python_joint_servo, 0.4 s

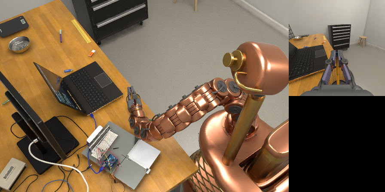R joints -42 19 -29 24 -56 24 -27, 546 345 150, 94 -34 -1, -34 -94 -1, 7. Torso joints 580. Camera -317 737 1356, 52 -29 -80, -55 -83 -6
arm.servo_j([-0.739, 0.324, -0.507, 0.413, -0.982, 0.418, -0.466])
arm.gripper.move(0.007)
torso.move(0.580)

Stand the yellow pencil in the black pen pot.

arm.servo_j([-0.730, 0.331, -0.512, 0.410, -0.983, 0.420, -0.456])
arm.gripper.move(0.000)
